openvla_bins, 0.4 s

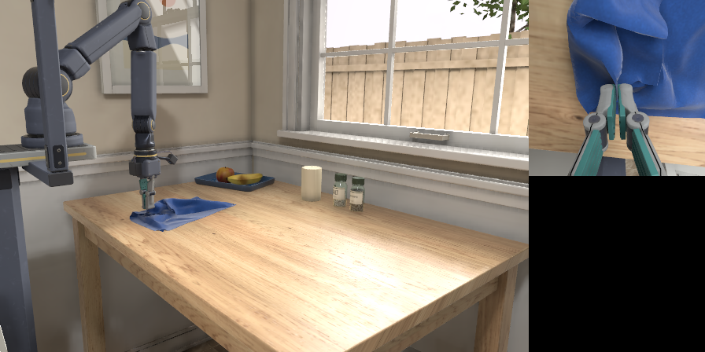R -336 80 1269, 0 98 20, 78 12 -61, 2. Camera 381, 0 -98 -20

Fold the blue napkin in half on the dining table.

127 118 123 128 128 128 0
